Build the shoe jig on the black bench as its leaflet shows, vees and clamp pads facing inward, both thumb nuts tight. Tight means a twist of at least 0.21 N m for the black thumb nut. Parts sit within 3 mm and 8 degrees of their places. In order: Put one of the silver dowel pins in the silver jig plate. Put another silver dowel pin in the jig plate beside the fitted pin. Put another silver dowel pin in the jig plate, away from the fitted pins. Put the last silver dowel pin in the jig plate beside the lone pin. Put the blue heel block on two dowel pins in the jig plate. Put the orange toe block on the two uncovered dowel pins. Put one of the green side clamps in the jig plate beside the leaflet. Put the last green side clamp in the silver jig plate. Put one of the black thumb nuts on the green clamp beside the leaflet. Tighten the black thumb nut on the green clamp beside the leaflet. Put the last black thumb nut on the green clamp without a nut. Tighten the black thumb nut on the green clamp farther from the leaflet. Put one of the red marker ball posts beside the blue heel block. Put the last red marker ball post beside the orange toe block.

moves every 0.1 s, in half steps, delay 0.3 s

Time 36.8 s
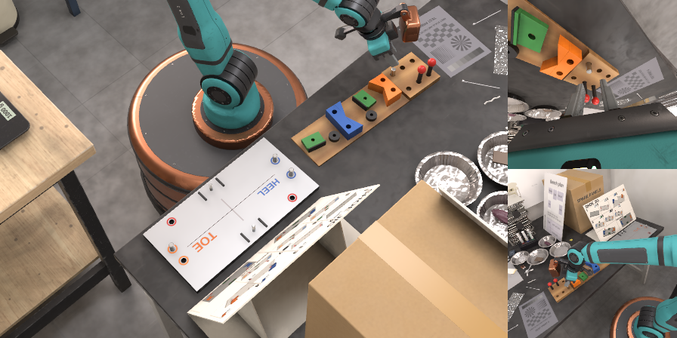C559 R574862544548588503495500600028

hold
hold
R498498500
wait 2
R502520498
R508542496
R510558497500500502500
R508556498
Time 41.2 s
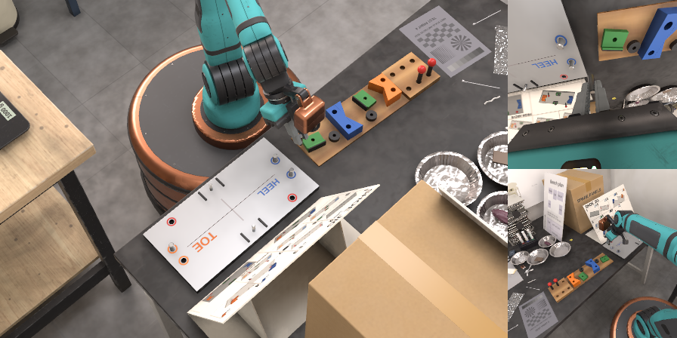C559 R511855476533588466573499569010

R395504401499538502500
R396506399499538502500
R396508399498538504500
R397510401498540504500
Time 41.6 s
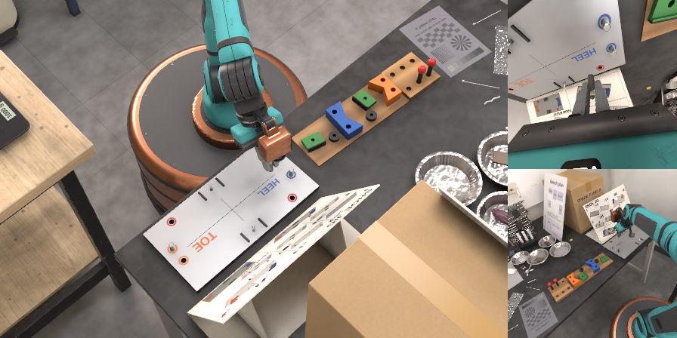C559 R493856458525588459587499550010

R395512402499540502500
R396514402498538501500
R397518404498538501500
R400522408498536502500
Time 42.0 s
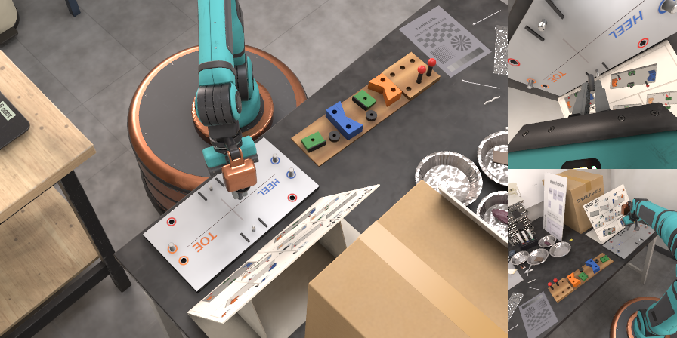C559 R475857440514588455596500529010

R409526415500534502500
R418530425500530502500
R437536441500524502500
R455540460498518500500
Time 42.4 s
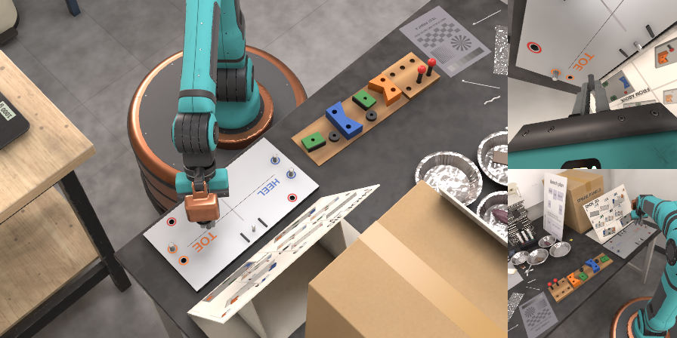C559 R457860423503588452600500506010

R476540478
R489534491
R496520498
hold
